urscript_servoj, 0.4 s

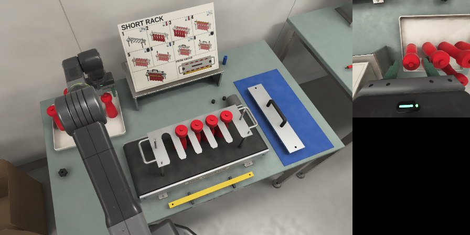R joints 6 66 45 0 70 5, 744 -133 153, 0 0 -100, 18 98 -1, 64. Torso joints 467. Base. Camera 40 -63 1082, 42 -26 -87, -51 -86 1
servoj([0.0964, 1.1464, 0.7786, -0.0057, 1.2172, 0.0832])
rq_move(107)
set_torso([0.467])
set_base([0.000, 0.000, 0.0000])

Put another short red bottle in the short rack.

servoj([0.0967, 1.1560, 0.7738, -0.0054, 1.2132, 0.0830])
rq_move(200)
